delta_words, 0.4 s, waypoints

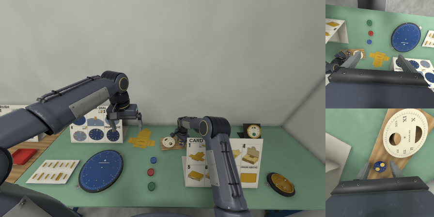R 140 740 540, 0 100 0, -58 1 82, 58. L -161 378 355, 0 100 0, -100 0 0, 110. Base. Camera 1621, 0 60 80, 100 0 0

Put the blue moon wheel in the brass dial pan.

R right 0 tipaway 0 close 40 L right 0 tipaway 0
